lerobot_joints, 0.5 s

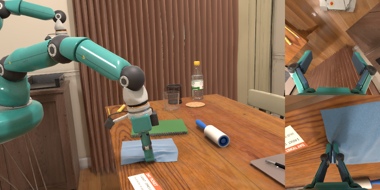R joints 91 53 42 6 58 -37, 73 -828 767, 8 -12 -99, 84 55 0, 2. L joints -41 37 84 -16 73 47, 434 -60 1020, 0 0 -100, 0 100 0, 96. Torso joints 505. Camera -497 -1215 1094, 80 56 -21, 56 -83 -7
{"right_j1.pos": 90.6, "right_j2.pos": 53.1, "right_j3.pos": 42.0, "right_j4.pos": 5.7, "right_j5.pos": 58.3, "right_j6.pos": -36.6, "right_grip.pos": 2, "left_j1.pos": -40.6, "left_j2.pos": 37.2, "left_j3.pos": 84.2, "left_j4.pos": -15.8, "left_j5.pos": 72.6, "left_j6.pos": 47.3, "left_grip.pos": 100, "t1.pos": 505.0}

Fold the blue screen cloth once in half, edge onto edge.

{"right_j1.pos": 89.2, "right_j2.pos": 51.3, "right_j3.pos": 46.7, "right_j4.pos": 1.7, "right_j5.pos": 53.9, "right_j6.pos": -33.7, "right_grip.pos": 2, "left_j1.pos": -40.6, "left_j2.pos": 37.3, "left_j3.pos": 84.0, "left_j4.pos": -15.8, "left_j5.pos": 72.7, "left_j6.pos": 47.3, "left_grip.pos": 100, "t1.pos": 504.8}
